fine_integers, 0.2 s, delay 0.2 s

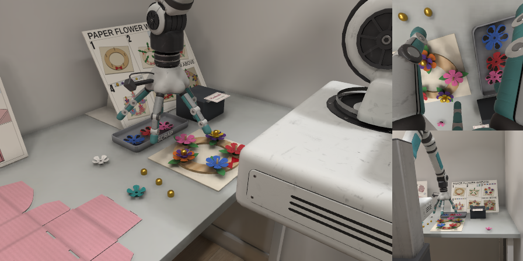R 523 -76 82, 0 0 -100, 34 -94 0, 158, tips 0 -89 147, 113 -36 129, 52 71 148, -52 71 147, -112 -36 129. Base. Camera 16 496 442, 53 -72 -45, -80 -60 3
52260,-7579,8236,30914,5397,7,15810,0,-8891,14743,11283,-3642,12904,5152,7089,14759,-5195,7109,14743,-11224,-3642,12945,0,0,0

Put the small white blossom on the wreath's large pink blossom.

52839,-6571,8261,31003,4857,-7,15810,0,-8481,14666,11280,-3645,12966,5143,7108,14696,-5189,7124,14691,-11251,-3633,12921,3,0,-1
